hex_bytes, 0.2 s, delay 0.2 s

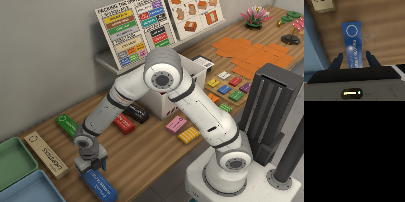R -223 894 601, 0 100 0, 75 0 67, 72. Base. Camera 986, 0 65 76, 100 0 0

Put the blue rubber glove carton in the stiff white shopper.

7FC8018C3800800800580800800800
